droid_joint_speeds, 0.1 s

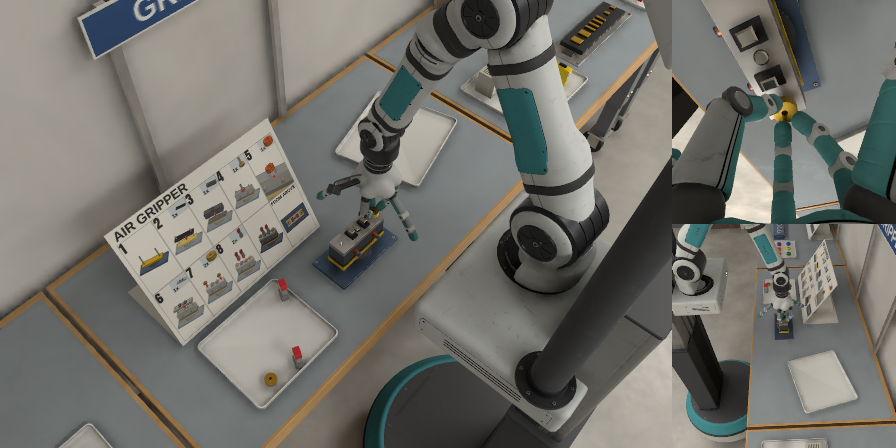R joints 3 26 134 0 20 74, 432 -18 121, 1 0 -100, 24 -97 1, 16, tips 0 -16 146, 112 -37 129, 9 12 146, -10 12 147, -112 -36 129. Torso joints 830. Base. Camera -55 656 1217, 38 -44 -81, -74 -67 1

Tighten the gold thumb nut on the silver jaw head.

[0.02, 0.01, -0.01, 0.06, 0.00, -1.97, 0.91, 0.000, 0.000, 0.000, 0.000, 0.000, 0.000, 0.000, 0.000, 0.000, 0.000, 0.000, 0.000, 0.000, 0.000, 0.000, 0.000, 0.000, 0.000, 0.00]
